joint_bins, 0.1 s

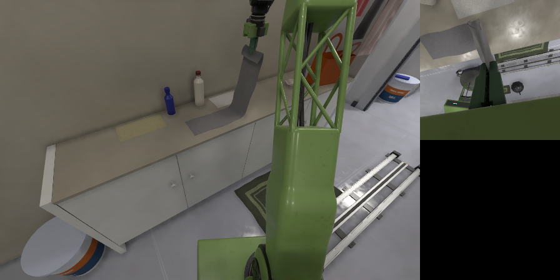R joints 5 32 75 0 73 -32, 916 -67 333, 0 0 -100, 46 -89 0, 3. Torso joints 569. Base. Camera 19 191 647, 70 -4 -71, -5 -100 0

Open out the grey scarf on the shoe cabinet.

132 133 126 129 126 125 0 128 128 128 128
